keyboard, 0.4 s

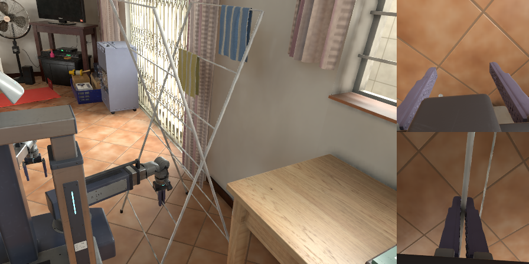R -139 1004 1213, 0 100 0, -88 0 -47, 6. L -870 1004 1398, 0 100 0, 88 0 47, 80. Camera 1343, 2 43 90, 100 -5 0

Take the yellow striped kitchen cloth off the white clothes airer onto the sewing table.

R> d5 w28 x6
